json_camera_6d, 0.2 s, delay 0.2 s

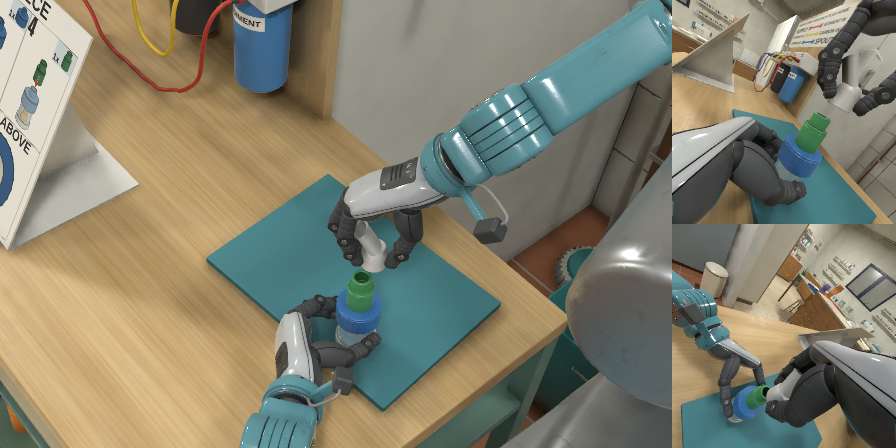R 40 33 1094, -8 66 75, -98 -18 6, 21, tips 15 27 124, 21 62 125, 4 64 125. L 21 117 1180, 71 -16 68, 61 62 -49, 35, tips 17 -19 125, 22 -68 125, 4 -71 125. Base. Camera 993, 8 -66 -74
{"right": {"position": [0.040, 0.033, 1.094], "rotation": [-0.171, 0.729, -0.663, -0.982, -0.179, 0.057], "gripper": 0.021, "thumb": [0.015, 0.027, 0.124], "index": [0.021, 0.062, 0.125], "middle": [0.004, 0.064, 0.125]}, "left": {"position": [0.021, 0.117, 1.180], "rotation": [0.346, -0.765, -0.543, 0.611, 0.623, -0.489], "gripper": 0.035, "thumb": [0.017, -0.019, 0.125], "index": [0.022, -0.068, 0.125], "middle": [0.004, -0.071, 0.125]}, "base": [0.000, 0.000, 0.000]}

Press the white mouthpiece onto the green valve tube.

{"right": {"position": [0.028, 0.043, 1.096], "rotation": [-0.122, 0.736, -0.666, -0.989, -0.144, 0.023], "gripper": 0.006, "thumb": [0.017, 0.043, 0.120], "index": [0.020, 0.051, 0.122], "middle": [0.005, 0.058, 0.123]}, "left": {"position": [0.021, 0.117, 1.181], "rotation": [0.345, -0.767, -0.542, 0.611, 0.621, -0.490], "gripper": 0.020, "thumb": [0.018, -0.036, 0.122], "index": [0.021, -0.058, 0.123], "middle": [0.004, -0.067, 0.125]}, "base": [0.000, 0.000, 0.000]}
